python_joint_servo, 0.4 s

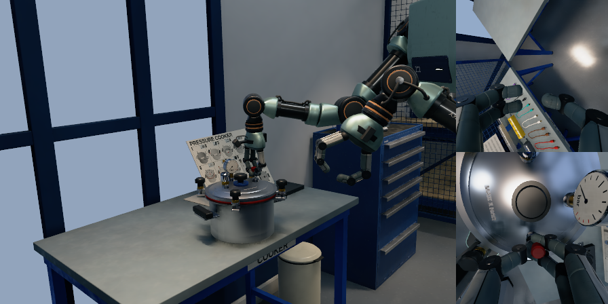R joints 36 -5 65 -9 -102 57, 600 -209 202, -1 -7 -100, 57 -82 6, 0, tips 0 -2 142, 12 7 144, -12 -3 144. L joints -12 28 141 19 -90 21, 438 282 319, 58 0 -81, -81 0 -58, 25, tips 0 22 130, 12 -20 131, -12 -20 130. Torso joints 943. Base. Camera 598 1138 556, 7 -98 -20, -100 -6 -4
right.servo_j([0.636, -0.093, 1.132, -0.149, -1.775, 0.989])
right.gripper.move(0.000)
right.move_thumb(0.000, -0.002, 0.142)
right.move_index(0.012, 0.007, 0.144)
right.move_middle(-0.012, -0.003, 0.144)
left.servo_j([-0.204, 0.489, 2.463, 0.327, -1.574, 0.373])
left.gripper.move(0.025)
left.move_thumb(0.000, 0.022, 0.130)
left.move_index(0.012, -0.020, 0.131)
left.move_middle(-0.012, -0.020, 0.130)
torso.move(0.943)
base.move(0.000, 0.000, 0.000)

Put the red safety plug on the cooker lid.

right.servo_j([0.642, -0.061, 1.130, -0.047, -1.778, 0.990])
right.move_thumb(0.000, -0.001, 0.141)
right.move_index(0.012, 0.005, 0.144)
right.move_middle(-0.012, -0.007, 0.143)
left.servo_j([-0.205, 0.492, 2.463, 0.328, -1.572, 0.375])
left.move_index(0.012, -0.021, 0.130)
